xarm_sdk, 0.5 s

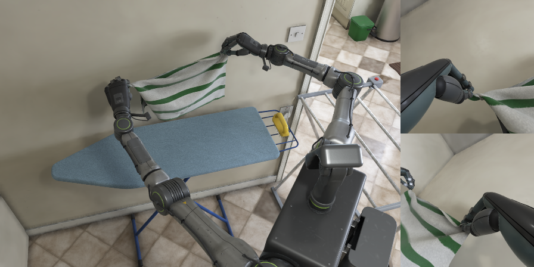R 682 -650 1320, 82 20 -53, 51 14 85, 0, tips 16 50 149, 25 62 150, 4 63 149, -15 55 143, -32 59 130. L 927 -232 1320, 49 -77 -42, -43 21 -88, 0, tips 17 -49 148, 27 -60 150, 4 -59 150, -15 -57 145, -32 -60 130. Camera 76 652 2313, 33 -59 -74, -87 -50 1
right.set_servo_cartesian([682.2, -649.7, 1320.0, 121.8, 0.5, 104.1])
right.set_gripper_position(0)
right.move_thumb(16.3, 50.1, 148.6)
right.move_index(24.5, 62.4, 150.2)
right.move_middle(4.4, 62.7, 148.9)
right.move_ring(-14.8, 55.5, 143.3)
right.move_little(-32.5, 59.4, 130.1)
left.set_servo_cartesian([927.0, -231.5, 1320.0, -115.4, -13.2, -141.3])
left.set_gripper_position(0)
left.move_thumb(17.0, -49.5, 148.3)
left.move_index(26.8, -60.5, 149.8)
left.move_middle(4.0, -58.7, 150.2)
left.move_ring(-14.8, -57.5, 145.0)
left.move_little(-32.4, -59.8, 130.1)

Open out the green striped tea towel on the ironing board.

right.set_servo_cartesian([682.2, -650.5, 1319.7, 121.9, 0.5, 104.1])
right.move_thumb(19.9, 69.1, 141.9)
right.move_index(23.6, 49.6, 146.0)
right.move_middle(5.1, 58.7, 147.1)
right.move_ring(-14.9, 55.6, 143.3)
right.move_little(-32.5, 59.3, 130.1)
left.set_servo_cartesian([927.3, -231.9, 1319.7, -115.4, -13.1, -141.2])
left.move_thumb(20.0, -67.0, 142.0)
left.move_index(24.3, -48.5, 145.7)
left.move_middle(5.5, -51.9, 146.6)
left.move_ring(-14.8, -58.0, 145.0)
left.move_little(-32.3, -60.4, 130.0)
